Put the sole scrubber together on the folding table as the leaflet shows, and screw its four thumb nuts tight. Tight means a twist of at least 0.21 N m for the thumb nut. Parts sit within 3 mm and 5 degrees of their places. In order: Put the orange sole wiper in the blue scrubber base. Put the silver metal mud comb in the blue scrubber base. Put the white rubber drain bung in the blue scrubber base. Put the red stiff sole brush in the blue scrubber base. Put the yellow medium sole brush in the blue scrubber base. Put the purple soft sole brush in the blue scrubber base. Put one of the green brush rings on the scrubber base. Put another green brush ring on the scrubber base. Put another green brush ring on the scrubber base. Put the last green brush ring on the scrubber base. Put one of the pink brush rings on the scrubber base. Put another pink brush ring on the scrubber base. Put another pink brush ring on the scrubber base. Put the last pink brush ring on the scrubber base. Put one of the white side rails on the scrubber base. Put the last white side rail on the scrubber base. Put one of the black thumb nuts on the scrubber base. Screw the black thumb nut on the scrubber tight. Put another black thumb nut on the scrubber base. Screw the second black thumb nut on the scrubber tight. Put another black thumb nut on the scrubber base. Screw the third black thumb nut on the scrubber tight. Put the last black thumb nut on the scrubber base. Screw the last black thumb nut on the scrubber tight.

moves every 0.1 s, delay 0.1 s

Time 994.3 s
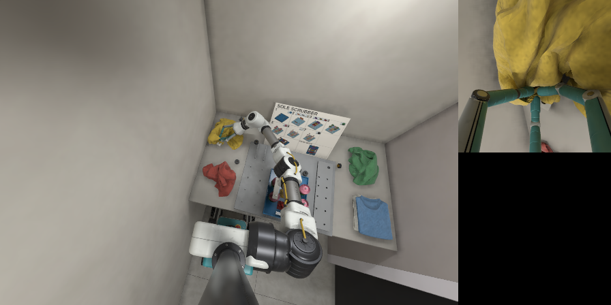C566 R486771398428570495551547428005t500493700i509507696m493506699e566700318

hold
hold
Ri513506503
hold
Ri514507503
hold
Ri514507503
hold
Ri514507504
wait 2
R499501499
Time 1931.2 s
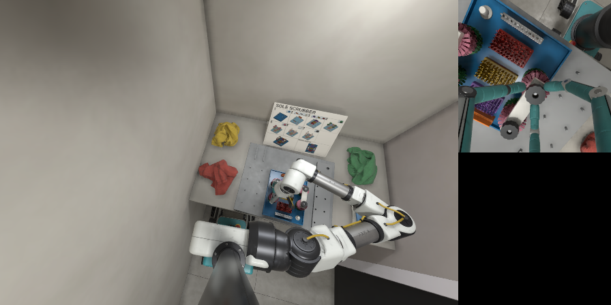C566 R562749295499600500403499523040t500474699i523513699m477513699e641671257

hold
R498499499500488499500e502494499
R498499499500466499500
R498498499500446500500
R498498499500434500500
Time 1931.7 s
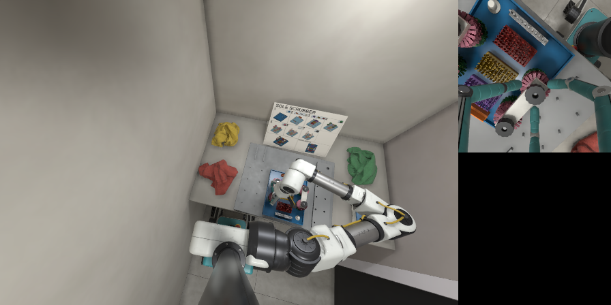C566 R562749295500600500400500494046t500471699i525515699m475515699e641670258

R498499499500429500500
R498499499500427500500
R498499499500427500500
R498499498500427500500e503492498
R499499498500427500500
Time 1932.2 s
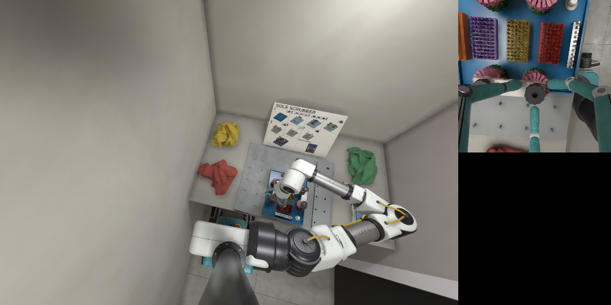C566 R562748295500600499451499413046t500471699i525515699m475515699e641669259

R499498498500427500500
R499498499500427500500
R499498498500427500500
R499499499500427500500
R499499499500427500500e502492495
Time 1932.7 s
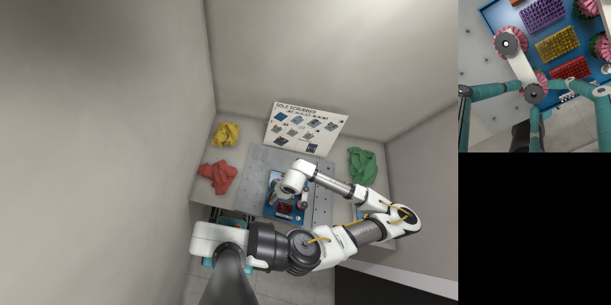C566 R563747296501600499539499408046t500471699i525515699m475515699e641666259

R499499499500426500500
R499498499500426500500
R499499499500427500500
R499499500500427500500
R499499500500427500500
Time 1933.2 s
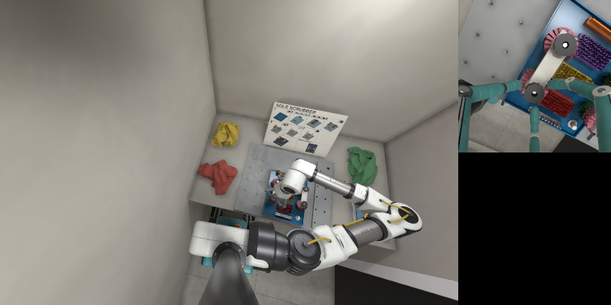C566 R562747297501600500599499485046t500471699i525515699m475515699e641665260

R499498500500427500500e502492496
R499498500500427500500
R499498500500427500500
R498499500500427500500
R498499500500426500500
